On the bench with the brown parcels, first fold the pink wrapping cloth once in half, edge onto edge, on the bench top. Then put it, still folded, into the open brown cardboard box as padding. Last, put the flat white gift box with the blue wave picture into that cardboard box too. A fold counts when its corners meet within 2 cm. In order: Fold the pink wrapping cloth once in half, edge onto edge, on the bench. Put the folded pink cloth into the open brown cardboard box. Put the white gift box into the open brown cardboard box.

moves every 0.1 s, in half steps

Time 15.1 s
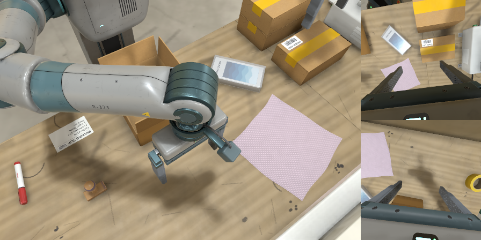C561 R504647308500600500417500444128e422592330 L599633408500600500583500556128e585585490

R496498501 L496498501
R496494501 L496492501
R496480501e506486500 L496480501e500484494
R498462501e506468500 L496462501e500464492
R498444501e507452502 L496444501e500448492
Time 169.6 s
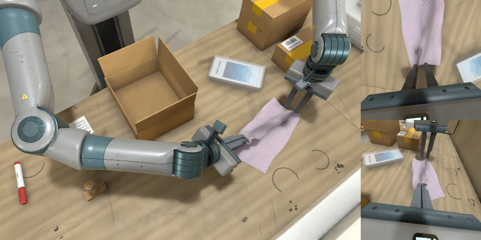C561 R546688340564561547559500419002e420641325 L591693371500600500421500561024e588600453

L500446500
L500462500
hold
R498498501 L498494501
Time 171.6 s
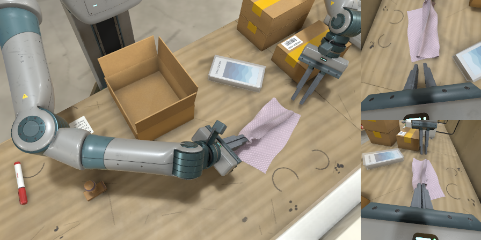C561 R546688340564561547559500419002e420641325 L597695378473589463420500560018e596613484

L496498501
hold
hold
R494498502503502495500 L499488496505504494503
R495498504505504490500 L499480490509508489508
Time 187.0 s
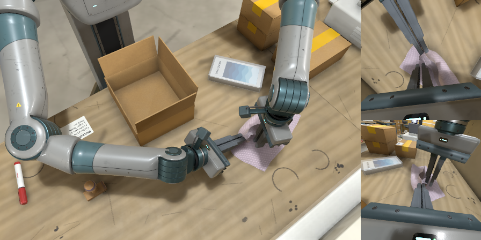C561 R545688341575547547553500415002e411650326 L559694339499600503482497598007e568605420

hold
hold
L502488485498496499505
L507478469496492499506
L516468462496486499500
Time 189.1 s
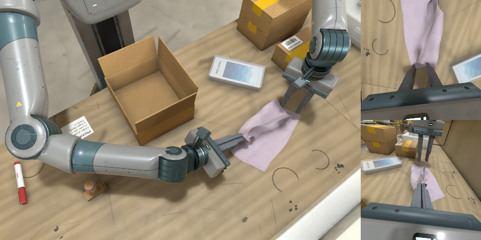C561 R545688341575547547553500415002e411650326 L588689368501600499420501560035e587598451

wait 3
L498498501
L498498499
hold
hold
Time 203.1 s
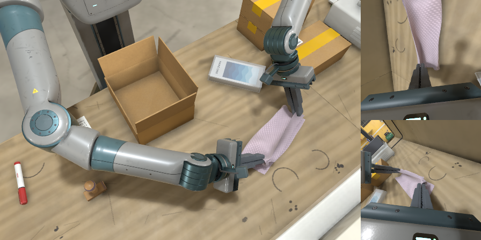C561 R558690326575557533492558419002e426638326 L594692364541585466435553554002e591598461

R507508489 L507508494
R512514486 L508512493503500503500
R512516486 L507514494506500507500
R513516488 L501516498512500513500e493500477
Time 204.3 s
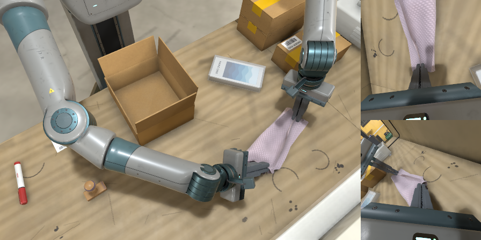C561 R563697322575557534492558419002e434643331 L595699363513598488424518563002e587601451

hold
hold
L498496501
L500492500
L501490498
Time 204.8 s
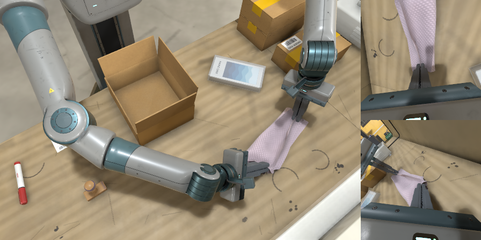C561 R563697322575557534492558419002e434643331 L595698363513598488424517563002e587601451

R496496499 L505490494
L506494492
L508496491
L505502496
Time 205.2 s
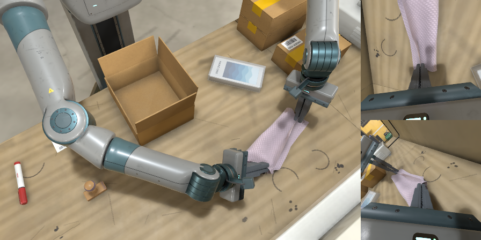C561 R563697321575557533492558419002e434643331 L596698362513598489424517563002e587601450

L500504500
hold
L497502503
hold
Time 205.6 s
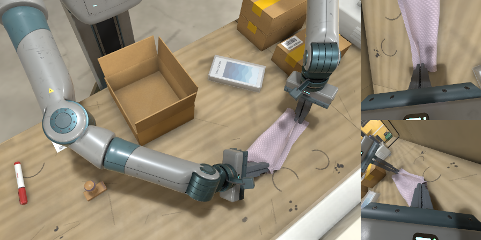C561 R563697321575557533492558419002e434643331 L597698361513598489424518563002e587601449

hold
hold
L498496501500500500514
hold
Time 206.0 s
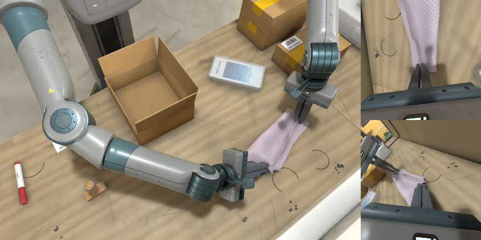C561 R563697321575557533492558419002e434643331 L597699362513598489424517563016e587601449

hold
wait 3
L498492501
L496482501
L497470503
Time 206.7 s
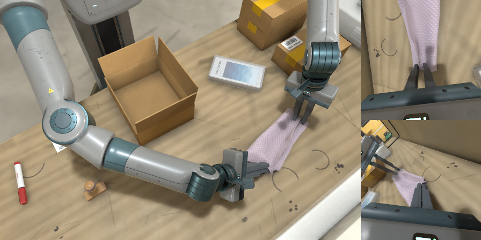C561 R563697321575557533492558419002e434643331 L597698361513598489424517563016e587601450

L497464503
L500458506500500500509
L501450510
L503444516500500500505
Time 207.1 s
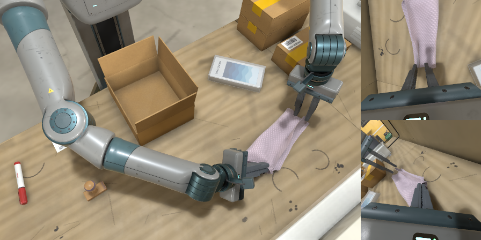C561 R563697321575557533492558419002e434643331 L597691362513598488424517563025e587598452

L501446518
L500452515e499472511
L499468511502500499500e496480501
Le496492495
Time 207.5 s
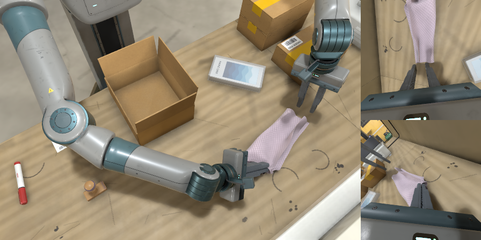C561 R563697321575557533492558419002e434643331 L598683365513598488424518563030e588593455

hold
hold
hold
hold
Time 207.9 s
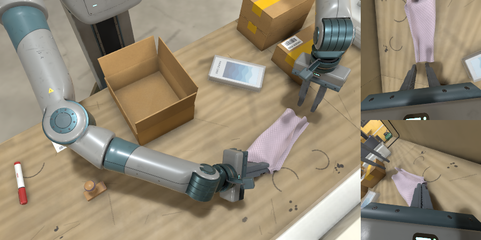C561 R563697321575557533492558419002e434643331 L598683365513599489424517563030e588593455

R497494503500500500512
R497494505
R495492506
R492494502
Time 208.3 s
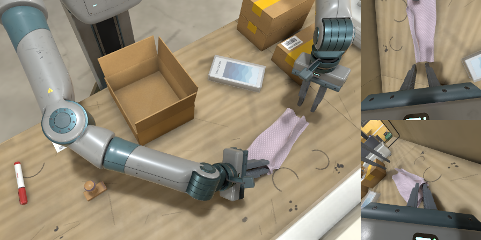C561 R563696322575557533492558419014e434642331 L598683365513599489424517563030e588593455

R484490496e496494495
R477488492e489490491
R472486490
R470486490
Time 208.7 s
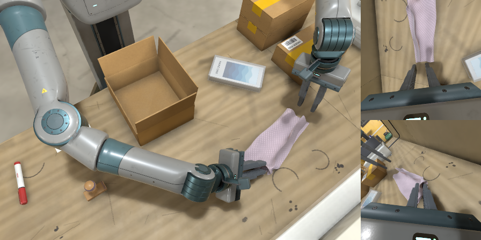C561 R559695320575557533492558419014e431640329 L598683365513599489424517563030e588593455

R470484490
R467480487500500500506
R463476488
R462474486
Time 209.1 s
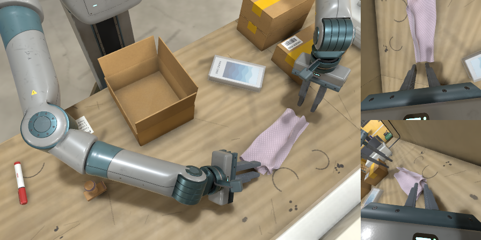C561 R554692318575558533491558419020e425639326 L598683365513599489424517563030e588593455

R472480492
hold
hold
R498496501
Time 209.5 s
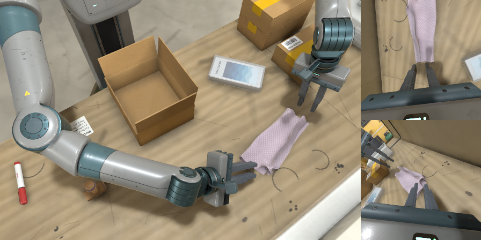C561 R552690317575557533492558419020e422638325 L598683365513599489424517563030e588593455

hold
hold
hold
R488476503 L498498501500492500503
R479450506 L498498499501482504506
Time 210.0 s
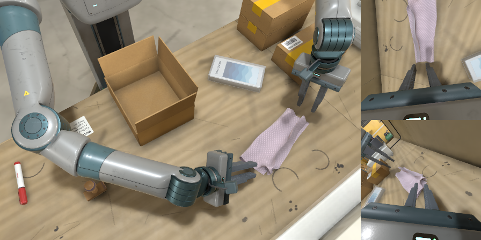C561 R551688317575557533492558419020e421638325 L598683365513599489423517561036e588593455

R467420508e462452478 L497496497502472506500
R459410508500498500500e458442477 L494496495502464508504
R457416509493492506500e470434482 L496496495503458510500
R457434509487486512500 L496496495503454510504
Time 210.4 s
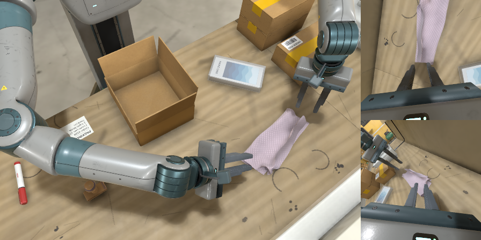C561 R544674318573559533492556417020e414628320 L597682364510599493411512543044e586593452

R461452509481478520500 L498498494503452510500
R463464509476474524500 L498498494503452510504
R465468508473472527500 L496498493503454510500
R462470507471470528500 L496498495503454510505
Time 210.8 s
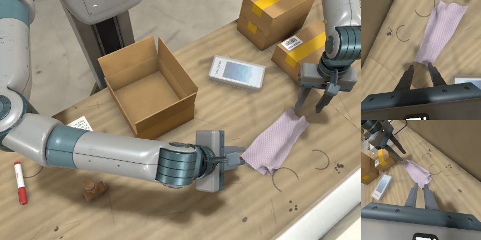C561 R538668319559573533498543410020e415616320 L597683362505600498401505516053e585594447

R460472506473470529500 L496500495503454510500
R459472504473470527500 L497500497503454510500
R460472506473472527500e542438515 L497502497502454508500
R461470503471472528500e543434518 L499504496501454504500
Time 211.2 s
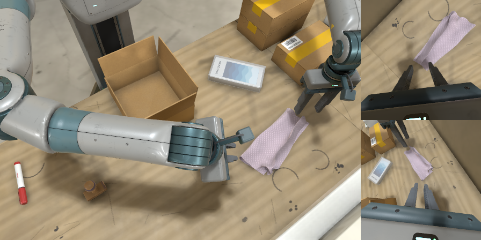C561 R532664320541587529509528404020e420605321 L597683361500600500401500488053e584596444

R459468504471472528500 L499504498500452500500
R459468504471472528500 L499504498498452501500e494500485
R459468502471472528500 L499506498498452501500
R459470502473472529500 L499506498498452501500
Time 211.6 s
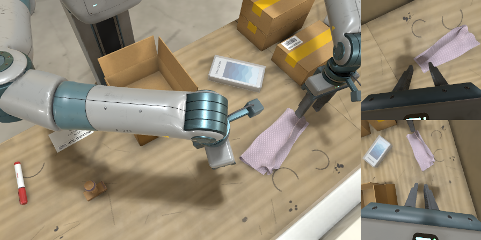C561 R525658320522596518522513403020e426594324 L597684361499600499408499460053e583595443

R460472497473472529500 L500508500500452500500
R457474496473472527503 L500508500500454500500
R450472492474478524500 L498508499498454501500
R438470487477488521511e497456511 L498508501498458501500
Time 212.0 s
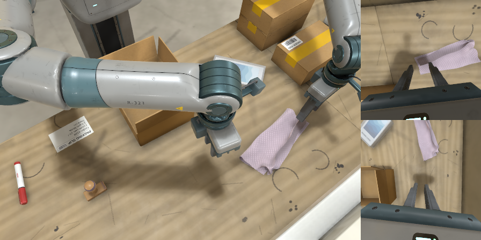C561 R518654319505600505536503407034e430586328 L598686360499600499423498436053e583595443

R414472478486510515500e459462496 L498504501500464500500
R392474465494528508510e421470482 L498502501500474500500
R375480458499540502500e396482473
R369486453502544501511e388490475 L496498499500494500500
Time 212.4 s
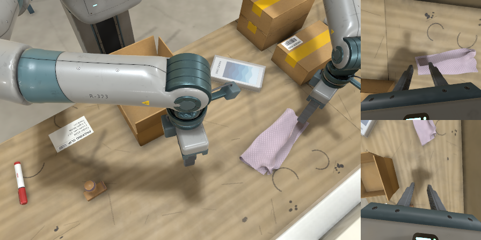C561 R500650313501600499520499402055e417579325 L598687360499600499433498426053e583596442

R369486453502546501500e387494479
R371486453501546502511e389496485 L499498502
R371486453501546502500e388498489
R371488453500546500510e392500495
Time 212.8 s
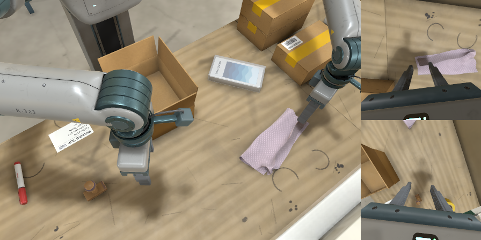C561 R478648305500600500493500400076e396577322 L598687360499600499434498425053e583596442

R371488453500546500500e393504498
R371488453500546500511e397504504
R371486453501546502500e402504508
R374486454501544502509e405508511
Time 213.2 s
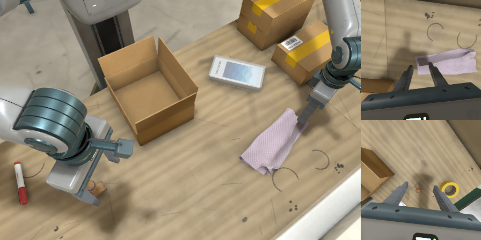C561 R456646296501600500465500406096e376578323 L598687360499600499434498425053e583596442

R376488455501544502500e412510514
R384488460501540502504e419510516
R405490468501534502500
R431492477501524502500
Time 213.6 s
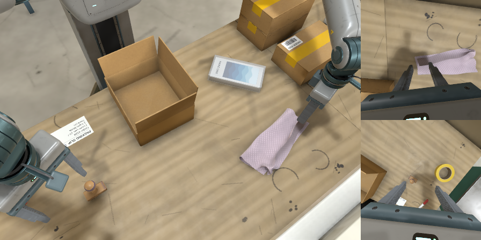C561 R437645289500600500445500417100e361579326 L597687360499600499434498425053e583596442

R463494488500514500500
R484496494
hold
hold
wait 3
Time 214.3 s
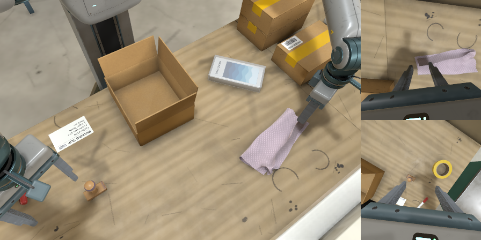C561 R433644287500600500441501419100e357580327 L598687360499600499434498425053e583596442

R501498504 L501498504
R504498505
hold
hold
hold
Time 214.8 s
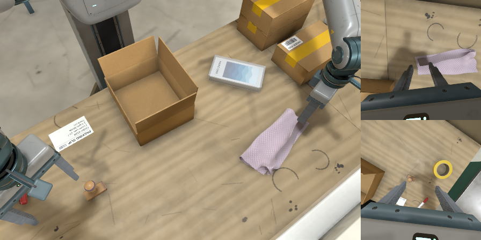C561 R434644288500600500441500419100e357580326 L598687360499600499434498425053e583596442

hold
L499512504
L497526505
L495534506
L495530506
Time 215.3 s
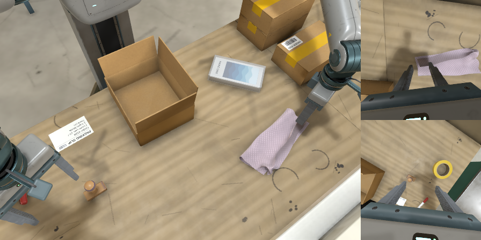C561 R434644288500600500441500419100e357580326 L598691361499600499434498425053e583598442

L494526508
L492524509
L492522509
L492520509
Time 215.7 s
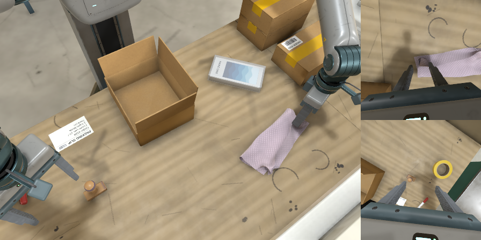C561 R434644288500600500441500419100e357580326 L596695362499600499434498425053e583600443

L496514507
hold
hold
hold
